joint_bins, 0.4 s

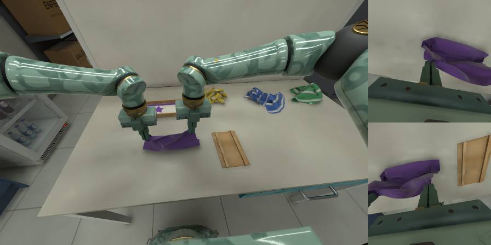R joints 115 20 -111 99 -98 88 -133, 458 -65 937, -10 0 -100, 0 -100 0, 2. L joints 115 28 -114 104 -100 86 -135, 456 112 919, -10 0 -99, 0 -100 0, 2. Torso joints 278. Base. Head -6 49. Camera 169 -8 1310, 66 -6 -75, -10 -100 0

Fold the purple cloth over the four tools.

121 117 124 91 135 135 100 5 122 119 126 99 135 133 105 9 128 128 128 128 128 128
